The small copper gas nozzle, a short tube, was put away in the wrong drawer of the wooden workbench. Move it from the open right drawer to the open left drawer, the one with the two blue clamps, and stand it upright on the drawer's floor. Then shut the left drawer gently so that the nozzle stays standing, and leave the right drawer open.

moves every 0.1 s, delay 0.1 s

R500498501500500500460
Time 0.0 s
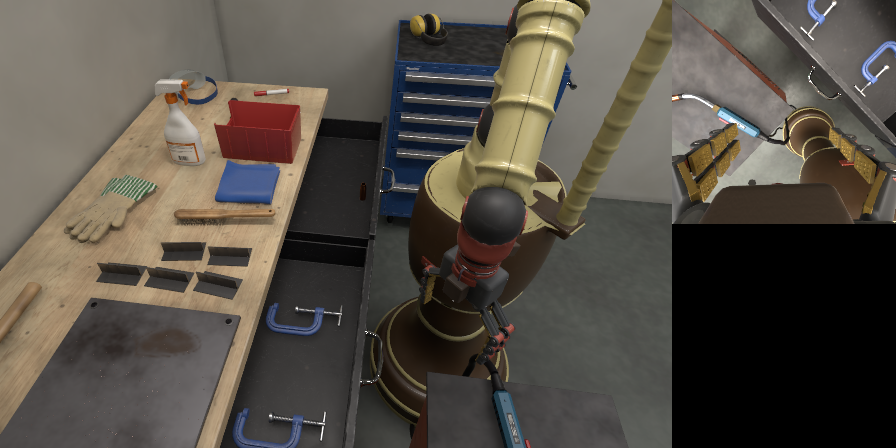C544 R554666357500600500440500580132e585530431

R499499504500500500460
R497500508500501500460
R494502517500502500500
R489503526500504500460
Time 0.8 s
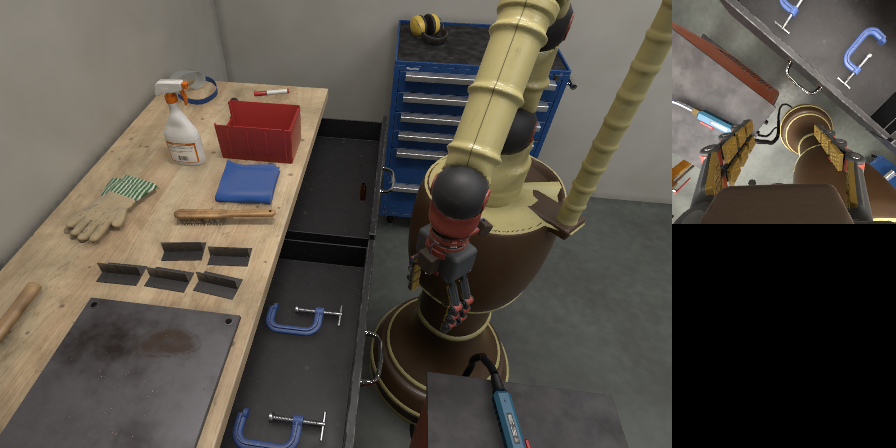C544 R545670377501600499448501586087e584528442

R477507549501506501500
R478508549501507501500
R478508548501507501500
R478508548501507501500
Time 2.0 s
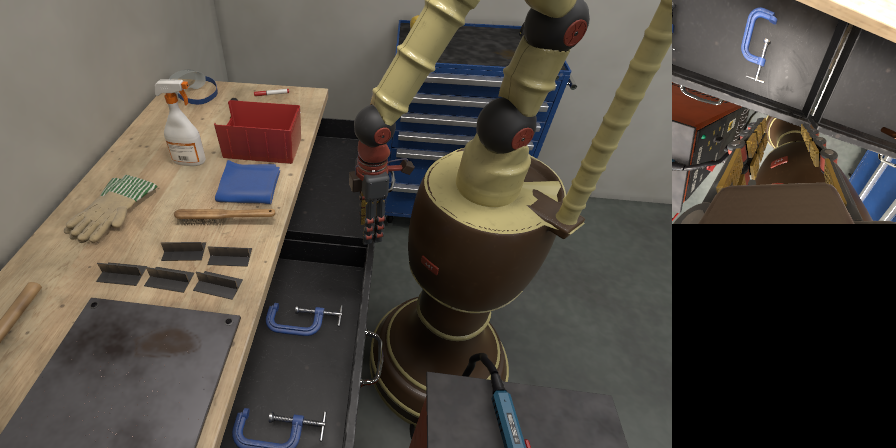C544 R519682441501600499478502598056e578528460

R494509553502507501500
R496509553501507501500
R499508553502507500500
R501508553502507500500
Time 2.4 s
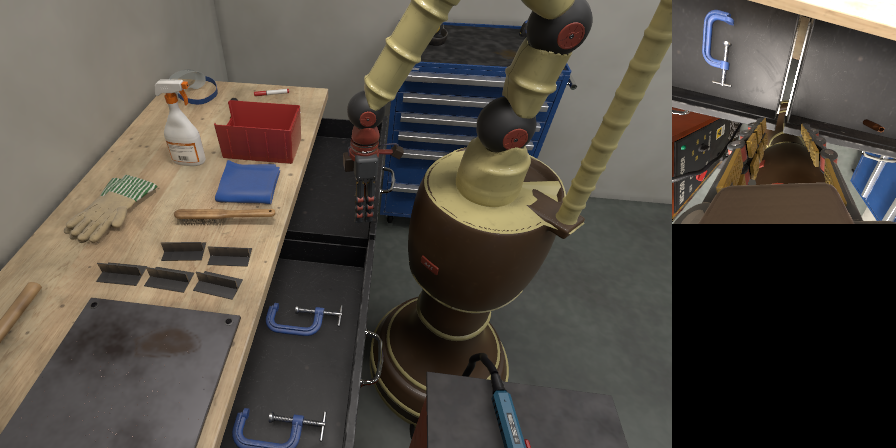C544 R517687465501600498488502599056e574530466

R503509553502507501500
R506509553502507501500
R507509553502508500500
R507509553502508500500
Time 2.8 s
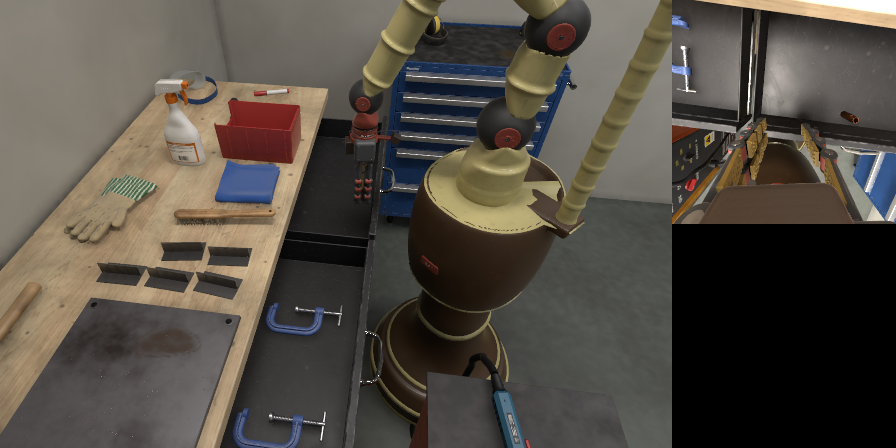C544 R519691487500600498500502600056e570532474

R507509553502507500500
R507509552502507500500
R508511551502507500500
R508515550502506500500
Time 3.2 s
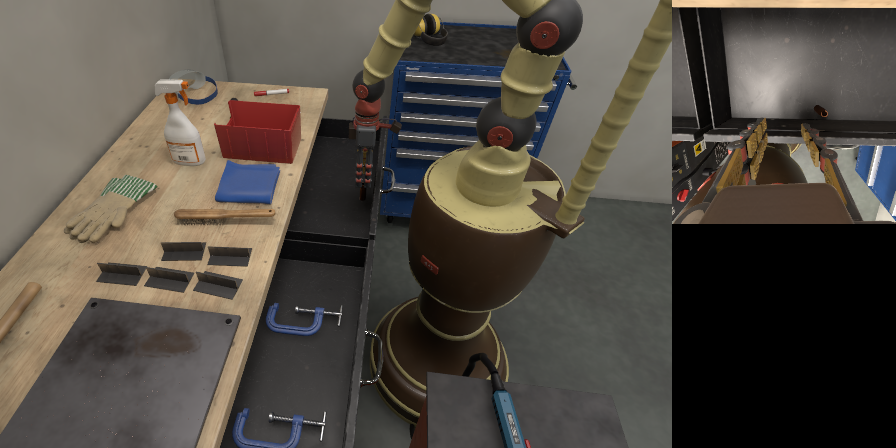C544 R522696510499600498511502599056e566535486

R508518544502504499500
R507519535
R505515524
R504510515
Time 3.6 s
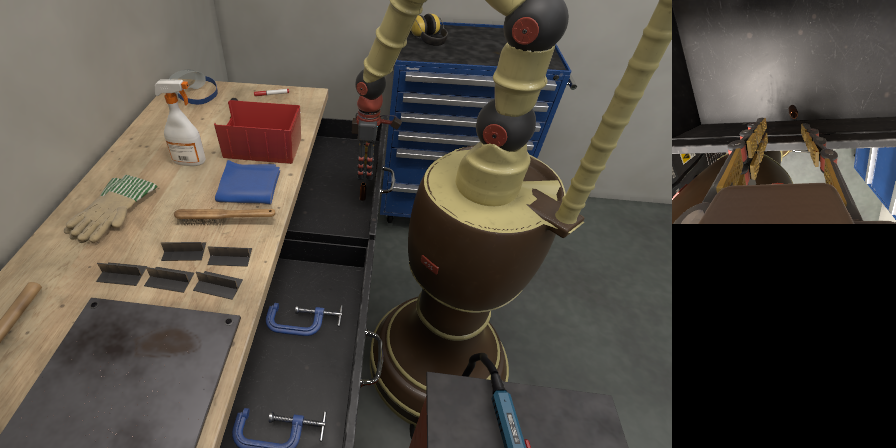C544 R524704525500600498514502599056e561541497

R503505507
hold
hold
hold
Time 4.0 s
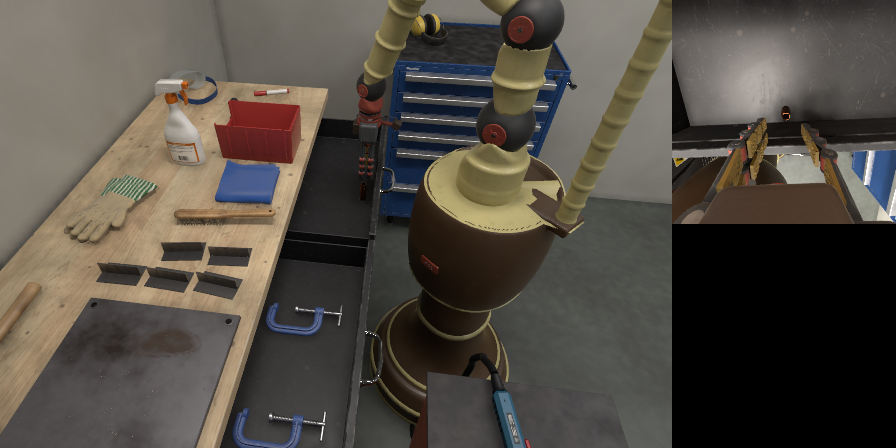C544 R525705527500600499514501599056e560542498

hold
hold
R502497500
hold
hold
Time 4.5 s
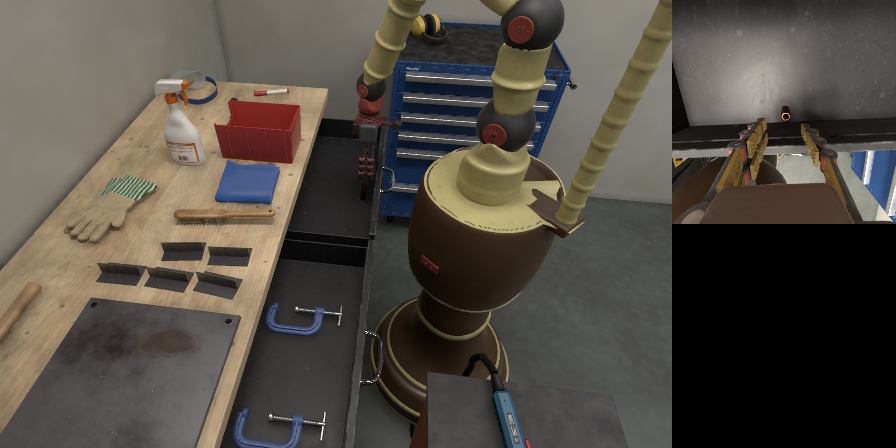C544 R525705527500600500514500599056e560542498

R501499500
hold
R501500500
R501503500
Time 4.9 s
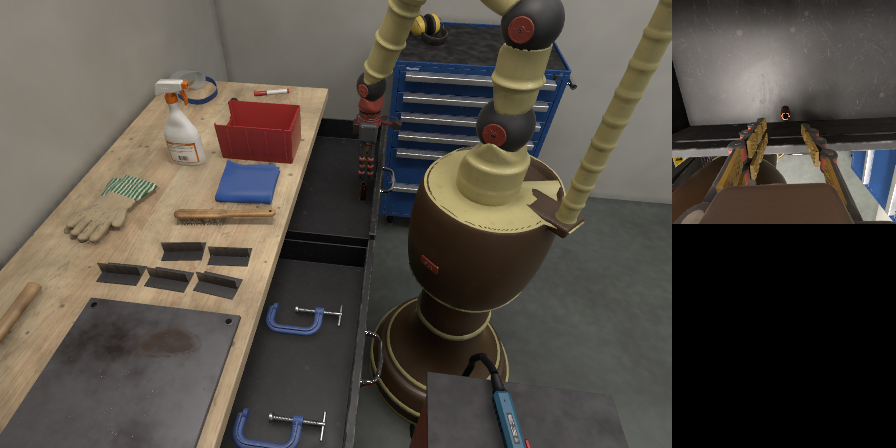C544 R525705527500600500514500599056e560542498

R500509501
R499518502
R498526502501499501500
R498531502
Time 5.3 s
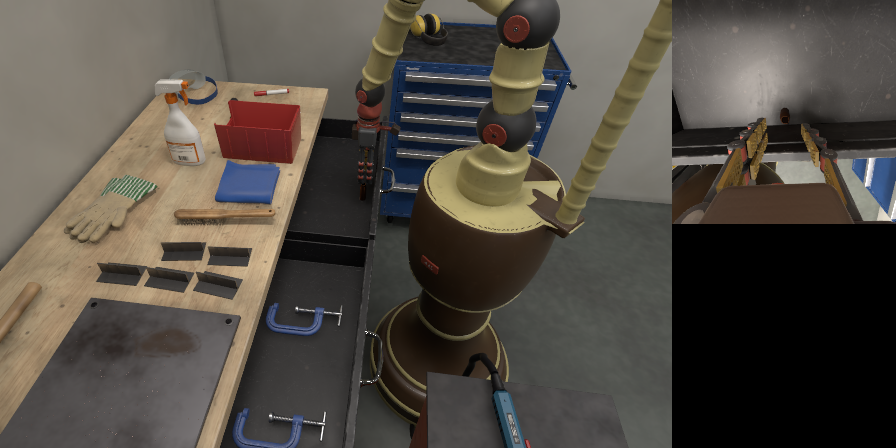C544 R524713528500600500514500599056e555548502

R499532501
R500530501
R501527500500500500481
R502518499
